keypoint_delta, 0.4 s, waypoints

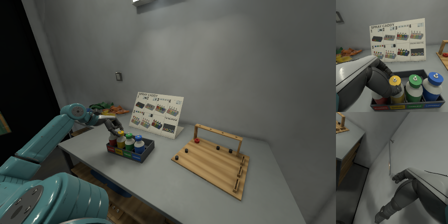R 405 140 -315, 0 100 0, 82 0 57, 96, tips 15 -12 123, 21 106 124, 4 106 125. L -255 317 529, 55 84 -1, -5 2 -100, 16, tips 16 -24 124, 15 -65 125, 7 -44 65. Base. Head 55 21. Camera 451, 0 35 94, 100 0 0

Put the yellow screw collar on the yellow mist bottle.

R500500500t500500500i500500500m500500500 L500503500500499496500499505t500503500i500497500m500500500 B500500500 E499500
